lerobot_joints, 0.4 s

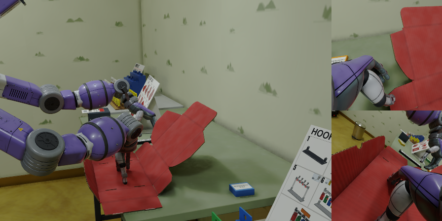R joints 81 23 -53 71 82 -71 -57, 558 -39 815, 2 2 -100, 5 100 2, 96, tips 15 -10 123, 21 106 124, 4 106 125, -13 107 122. L joints 88 16 -10 39 47 -71 0, 705 202 878, -14 -50 -85, -99 5 14, 39, tips 15 -20 124, 21 -74 125, 4 -74 125, -13 -75 122. Torso joints 406. Base. Camera 344 -1295 1305, 28 94 -21, 96 -29 -3
{"right_j1.pos": 80.7, "right_j2.pos": 23.4, "right_j3.pos": -53.5, "right_j4.pos": 71.2, "right_j5.pos": 82.4, "right_j6.pos": -71.2, "right_j7.pos": -56.7, "right_grip.pos": 100, "right_thumb_x.pos": 15.5, "right_thumb_y.pos": -9.5, "right_thumb_z.pos": 122.5, "right_index_x.pos": 21.4, "right_index_y.pos": 106.0, "right_index_z.pos": 124.1, "right_middle_x.pos": 4.1, "right_middle_y.pos": 106.3, "right_middle_z.pos": 125.2, "right_ring_x.pos": -12.7, "right_ring_y.pos": 107.0, "right_ring_z.pos": 121.7, "left_j1.pos": 87.7, "left_j2.pos": 16.1, "left_j3.pos": -9.6, "left_j4.pos": 38.7, "left_j5.pos": 46.9, "left_j6.pos": -71.4, "left_j7.pos": -0.2, "left_grip.pos": 41, "left_thumb_x.pos": 15.1, "left_thumb_y.pos": -20.0, "left_thumb_z.pos": 124.0, "left_index_x.pos": 21.2, "left_index_y.pos": -73.8, "left_index_z.pos": 125.2, "left_middle_x.pos": 3.7, "left_middle_y.pos": -74.2, "left_middle_z.pos": 125.2, "left_ring_x.pos": -12.6, "left_ring_y.pos": -74.6, "left_ring_z.pos": 121.8, "t1.pos": 406.0, "forward.pos": 0.0, "left.pos": 0.0, "turn_left.pos": 0.0}

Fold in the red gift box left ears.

{"right_j1.pos": 80.6, "right_j2.pos": 23.0, "right_j3.pos": -54.5, "right_j4.pos": 70.1, "right_j5.pos": 81.5, "right_j6.pos": -71.7, "right_j7.pos": -56.7, "right_grip.pos": 89, "right_thumb_x.pos": 16.3, "right_thumb_y.pos": -7.5, "right_thumb_z.pos": 123.0, "right_index_x.pos": 21.4, "right_index_y.pos": 106.2, "right_index_z.pos": 124.2, "right_middle_x.pos": 6.1, "right_middle_y.pos": 94.1, "right_middle_z.pos": 127.3, "right_ring_x.pos": -12.6, "right_ring_y.pos": 106.6, "right_ring_z.pos": 121.3, "left_j1.pos": 90.4, "left_j2.pos": 15.0, "left_j3.pos": -10.3, "left_j4.pos": 31.3, "left_j5.pos": 46.5, "left_j6.pos": -70.5, "left_j7.pos": -1.8, "left_grip.pos": 41, "left_thumb_x.pos": 15.2, "left_thumb_y.pos": -19.7, "left_thumb_z.pos": 124.0, "left_index_x.pos": 21.2, "left_index_y.pos": -74.0, "left_index_z.pos": 125.2, "left_middle_x.pos": 3.7, "left_middle_y.pos": -74.4, "left_middle_z.pos": 125.2, "left_ring_x.pos": -12.6, "left_ring_y.pos": -74.5, "left_ring_z.pos": 121.8, "t1.pos": 405.6, "forward.pos": 0.0, "left.pos": 0.0, "turn_left.pos": 0.0}
